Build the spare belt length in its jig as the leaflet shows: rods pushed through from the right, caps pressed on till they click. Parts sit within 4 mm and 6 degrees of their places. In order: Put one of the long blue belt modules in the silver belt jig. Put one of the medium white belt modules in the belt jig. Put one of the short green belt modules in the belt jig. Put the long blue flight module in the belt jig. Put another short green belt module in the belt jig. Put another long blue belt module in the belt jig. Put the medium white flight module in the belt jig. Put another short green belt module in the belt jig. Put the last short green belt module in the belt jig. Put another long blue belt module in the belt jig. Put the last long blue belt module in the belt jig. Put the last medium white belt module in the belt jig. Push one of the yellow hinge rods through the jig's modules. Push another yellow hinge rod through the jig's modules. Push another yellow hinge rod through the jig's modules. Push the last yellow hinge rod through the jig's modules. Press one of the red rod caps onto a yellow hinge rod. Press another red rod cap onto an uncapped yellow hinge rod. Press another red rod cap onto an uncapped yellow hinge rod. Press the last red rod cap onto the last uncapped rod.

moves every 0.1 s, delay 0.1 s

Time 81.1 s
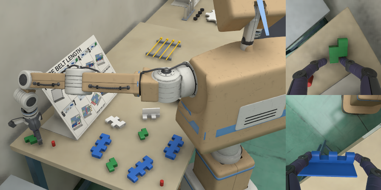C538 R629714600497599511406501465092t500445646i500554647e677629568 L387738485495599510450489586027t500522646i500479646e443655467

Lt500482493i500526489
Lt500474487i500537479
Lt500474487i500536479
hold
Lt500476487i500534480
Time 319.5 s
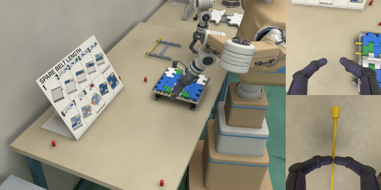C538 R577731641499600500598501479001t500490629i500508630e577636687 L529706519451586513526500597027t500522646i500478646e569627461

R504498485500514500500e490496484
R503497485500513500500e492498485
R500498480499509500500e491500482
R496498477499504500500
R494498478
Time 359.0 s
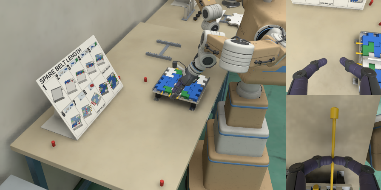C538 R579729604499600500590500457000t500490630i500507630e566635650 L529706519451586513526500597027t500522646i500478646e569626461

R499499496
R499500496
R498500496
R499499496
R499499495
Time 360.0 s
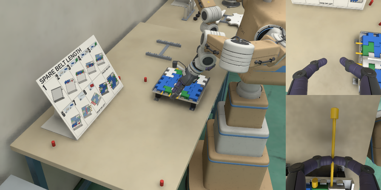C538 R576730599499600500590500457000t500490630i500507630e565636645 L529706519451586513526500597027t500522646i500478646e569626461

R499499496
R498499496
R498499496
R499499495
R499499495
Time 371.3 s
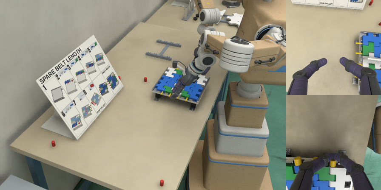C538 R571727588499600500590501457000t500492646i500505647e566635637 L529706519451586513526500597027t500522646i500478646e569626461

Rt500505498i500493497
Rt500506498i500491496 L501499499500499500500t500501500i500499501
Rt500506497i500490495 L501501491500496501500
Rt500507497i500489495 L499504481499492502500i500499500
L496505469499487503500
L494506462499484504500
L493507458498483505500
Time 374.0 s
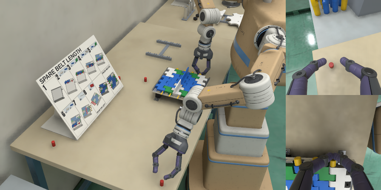C538 R571727588499600500590501457000t500492646i500504647e566635637 L512727431455570445423500564030t500523646i500477646e585647445

hold
L501499501
L502501501
L503503500
L503503499
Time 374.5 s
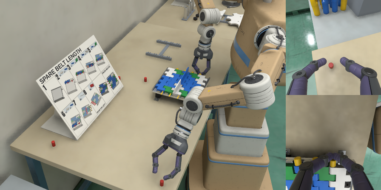C538 R571727588499600500590501457000t500492646i500504647e566635637 L512728431454570445423500564030t500523646i500477646e585647445

L502503499
L502503500
L502503500
L502503500
L502504500
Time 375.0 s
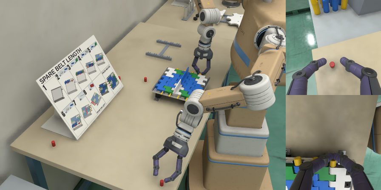C538 R571727588499600500590501457000t500492646i500504647e566635637 L512730430454570445423500564030t500523646i500477646e585648445

L502505501
L501504501
L501504501
L502504500e500506500
L501504500
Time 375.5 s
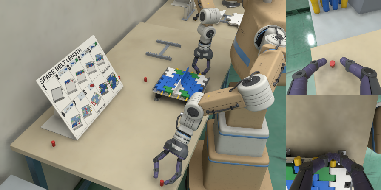C538 R571727588499600500590501457000t500492646i500504647e566635637 L513733430454570445423500564030t500523646i500477646e584649445

L501504500
L500504501
L501503501
L501501501
hold
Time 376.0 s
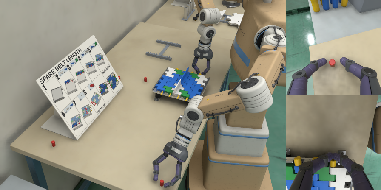C538 R571727588499600500590501457000t500492646i500504647e566635637 L512736429454570445423500564030t500523646i500477646e584651445

L501499500
hold
hold
hold
L502498501t500497499i500503499
L504498502t500488496i500516495
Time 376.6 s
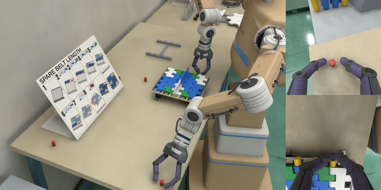C538 R571727588499600500590501457000t500492646i500504647e566635637 L512737429454570445423500564029t500523646i500477646e584652445

Lt500496499i500506499
L503498501t500488496i500517494
Lt500504502i500495503
L502498501i500493503
Lt500506502i500491503
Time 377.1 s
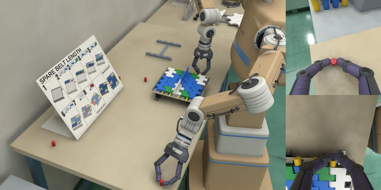C538 R571727588499600500590501457000t500492646i500504647e566635637 L513737429454570445423500564013t500516645i500486645e584652445

Lt500503501i500496501
Lt500501500i500499500
hold
Lt500495500i500505500
Lt500496500
Lt500496500i500505500
Lt500496500i500505500
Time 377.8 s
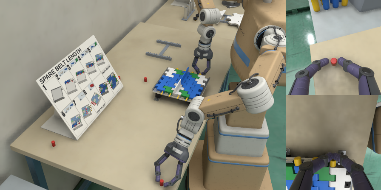C538 R571727588499600500590501457000t500492646i500504647e566635637 L513737430454570445423500564017t500517646i500483647e584652445

Lt500496500i500505500
Lt500496500i500505500
Lt500497499i500506498
Lt500491496i500515493
Lt500485492i500523487
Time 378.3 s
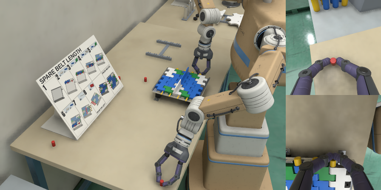C538 R571727588499600500590501457000t500492646i500504647e566635637 L513737430454570445423500564010t500514646i500487647e584651445

Lt500484492i500524487
Lt500483492i500524487
Li500524488
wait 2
L502495501
L502492501
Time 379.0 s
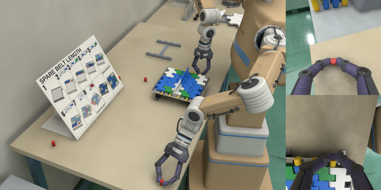C538 R571727588499600500590501457000t500492646i500504647e566635637 L513737430454570445423500564007t500512645i500489646e584652445

L501488501
L500484500
L500481500
L501482501
L500487501
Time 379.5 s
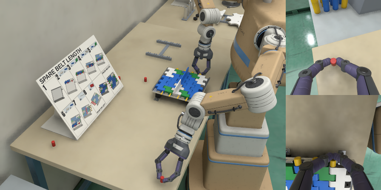C538 R571727588499600500590501457000t500492646i500504647e566635637 L513731429454570445423500564007t500512645i500489646e587650444

hold
hold
L502498501
hold
L502498502
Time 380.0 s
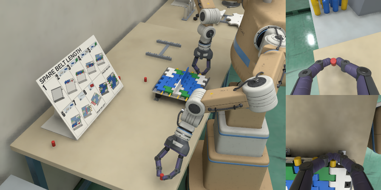C538 R571727588499600500590501457000t500492646i500504647e566635637 L513728429454570445423500564007t500512645i500489646e587649444

L503497507503500498500
L505497515507499496500
L507495523511498493500
L508495528513498491500
L508495530514498490500
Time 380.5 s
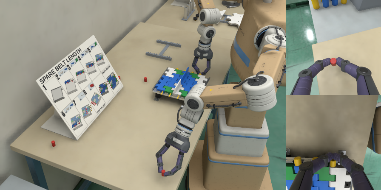C538 R571727588499600500590501457000t500492646i500504647e566635637 L515728435458577451422498563007t500512645i500489646e586648444

L508497529515497490500
L508496529515497490500
L508496529515497490500
L508496529515498490500
L507496529515498490500
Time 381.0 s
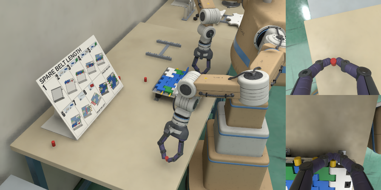C538 R571727588499600500590501457000t500492646i500504647e566635637 L519727450474592472419496559007t500512645i500489646e581645447

L506495530515497491500
L506496530515497491500e488491509
L507495530515498490500e487487510
L508494529515498490500e488490510
L509496530515497490500e489497508
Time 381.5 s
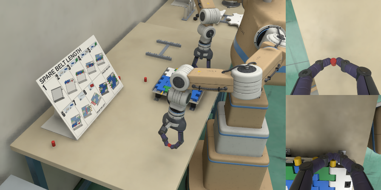C538 R571727588499600500590501457000t500492646i500504647e566635637 L522726465491600496416495554007t500512645i500489646e576642450

L508497530515497491500e489501509
L508498530515498491500e489501509
L509499528515498491500e489500511
L509497528515498490500
L509496530515498491500
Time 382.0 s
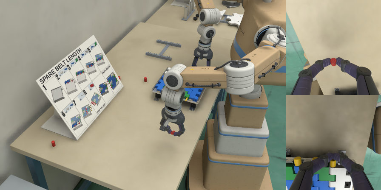C538 R571727588499600500590501457000t500492646i500504647e566635637 L526726481508597522413495549007t500512645i500489646e572641454

L510497530515498491500
L510496530515497491500
L510496529515497490500
L509497529515498490500
L509499527515498491500
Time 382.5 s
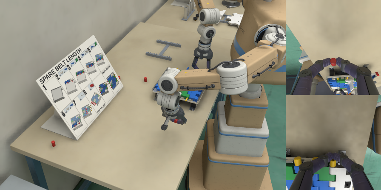C538 R571727588499600500590501457000t500492646i500504647e566635636 L530724496522585547410498544007t500512645i500489646e568644458

L511501528515498492500
L514503533510498495500
L518504539505499497500
L516504535
L511504525
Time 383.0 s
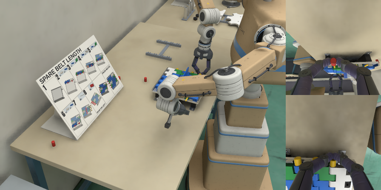C538 R571727588499600500590501457000t500492646i500504647e566635636 L536726513530571563409500542007t500512645i500489646e567651459

L507503516
L505500510
L503499505
hold
hold
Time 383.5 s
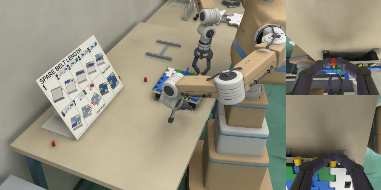C538 R571727588499600500590501457000t500492646i500504647e566635636 L540727521530571564409501542007t500512645i500489646e568654458

L502499502
L503499504
L504498506
L504498506
L504498506
L504498506
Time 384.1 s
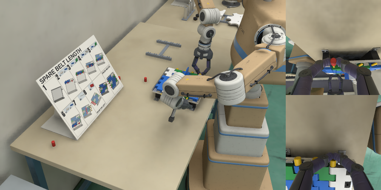C538 R571727588499600500590501457000t500492646i500504647e566635636 L540727523530571564409500542007t500512645i500489646e568654458

L504498507
L504498507
L504499506
L503499504
L502498503
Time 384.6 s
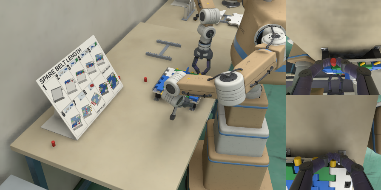C538 R571727588499600500590501457000t500492646i500504647e566635636 L542727525530571564409500542007t500512645i500489646e568655458

hold
L502498502
hold
hold
hold
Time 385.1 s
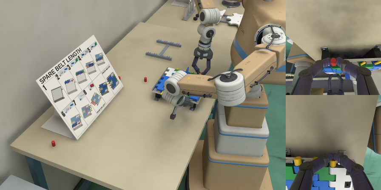C538 R571727588499600500590501457000t500492646i500504647e566635636 L542727526530571564409500542007t500512645i500489646e568655458

hold
L502499502
L502499503
L503499504
L503499504
L503498503i500523489
L503499503
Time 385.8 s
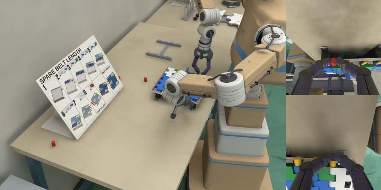C538 R571727588499600500590501457000t500492646i500504647e566635636 L543727527530571564409500542007t500512645i500489646e568655458

L503499503
L502499504
L502498504
L503498504
L503498503
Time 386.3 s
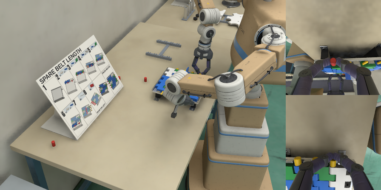C538 R571727588499600500590501457000t500492646i500504647e566635636 L543727529530571564409500542007t500512645i500489646e568655458

L503498504
L503498505
L503498505
L503498505
L503498504
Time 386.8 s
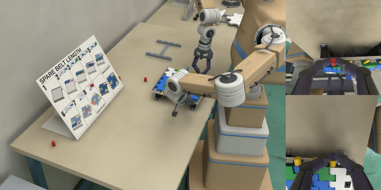C538 R571727588499600500590501457000t500492646i500504647e566635636 L544727531530571564409500542007t500512645i500489646e568656458

hold
L502499502
hold
hold
hold
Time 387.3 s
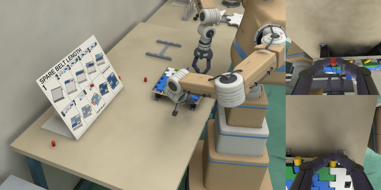C538 R571727588499600500590501457000t500492646i500504647e566635636 L544727531530571564409500542007t500512645i500489646e568656458

L502498501
L502498500
L501498499
hold
L500499499
L500499498
hold
L500499497
R501499501 L501499500
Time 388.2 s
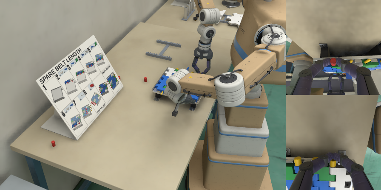C538 R571727588499600500590501457000t500492646i500504647e566635636 L545727531530571564409500542007t500512645i500489646e568656458

hold
L502498503
hold
hold
hold
